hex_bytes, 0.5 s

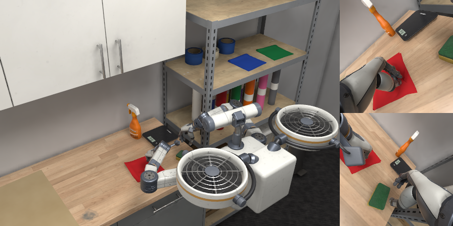R 92 1289 1655, 0 100 0, -77 0 63, 36, tips 15 21 124, 24 72 125, 6 72 125, -10 40 66, -22 39 59. L -82 1384 1569, 1 100 0, 57 0 -82, 0, tips 15 -38 125, 24 -49 125, 7 -49 124, -10 -41 57, -22 -41 52. Camera 2326, 0 55 83, 100 0 0

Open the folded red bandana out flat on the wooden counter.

C539A59CC8058029269F48008008008008008008008008008008008008008008004E45675DB7E6800A46FFF8008008008008008008008008007F57DF7E17FC7F47F7
